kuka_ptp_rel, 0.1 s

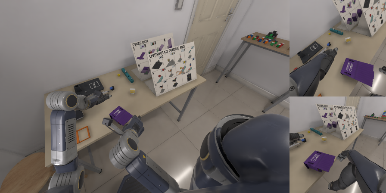R joints 52 -21 -101 121 -64 -93 94, 368 -39 90, 45 27 -85, 51 -86 0, 81, tips 15 -1 125, 24 94 126, 7 95 125, -10 40 66, -21 39 60. L joints 4 33 -19 103 24 -101 19, 480 49 117, -20 -26 -94, -96 25 13, 29, tips 55 -104 74, 27 -144 97, 4 -153 102, -18 -145 97, -40 -123 85. Torso joints 505. Base. Camera 105 -28 603, 61 -24 -75, -36 -93 0

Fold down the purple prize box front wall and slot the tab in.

R: PTP_REL {A1 0.81, A2 -0.97, A3 -0.93, A4 -0.69, A5 -0.97, A6 0.17, A7 0.21}
R: GRIP(80.3)
L: PTP_REL {A1 -0.50, A2 0.86, A3 -0.01, A4 -1.01, A5 -0.46, A6 -1.01, A7 4.23}
L: GRIP(28.8)
